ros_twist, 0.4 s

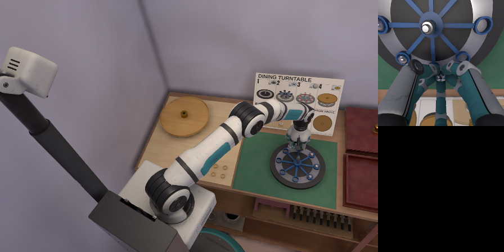R 693 -243 66, -1 0 -100, 63 78 0, 16, tips 0 -15 145, 14 -5 145, 10 13 146, -10 14 146, -15 -6 146. Base. Camera -185 -410 1352, 45 44 -78, 52 -84 -17

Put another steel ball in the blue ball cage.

twist: {linear: {x: 0.020, y: -0.026, z: -0.055}, angular: {x: 0.00, y: 0.00, z: 0.00}}
gripper: {position: 0.001}
thumb: {thumb_x: 0.000, thumb_y: 0.003, thumb_z: -0.002}
index: {index_x: 0.002, index_y: 0.001, index_z: -0.001}
middle: {middle_x: 0.001, middle_y: 0.000, middle_z: 0.001}
ring: {ring_x: 0.001, ring_y: -0.001, ring_z: -0.001}
little: {little_x: 0.000, little_y: 0.001, little_z: 0.000}
cmd_vel: {linear: {x: 0.000, y: 0.000}, angular: {z: 0.000}}
